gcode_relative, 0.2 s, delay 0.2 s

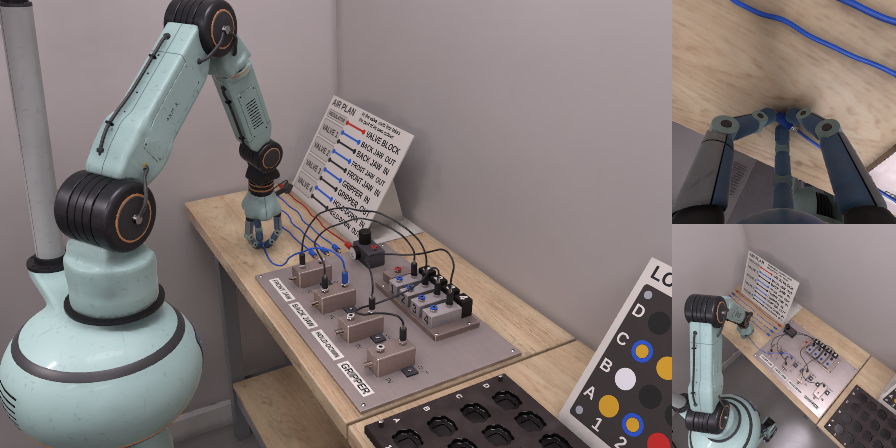R 414 258 11, 4 18 -98, -27 -94 -19, 14, tips 0 -19 147, 12 5 149, -12 4 149. Camera -279 -1015 755, 53 73 -44, 81 -59 -2

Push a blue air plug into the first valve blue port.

G91 G1 X0.4 Y0.2 Z1.2 A0.0 B0.0 C0.0 S0.0
M100 (index) 9.8 5.2 2.9
M100 (middle) -11.4 2.9 4.8
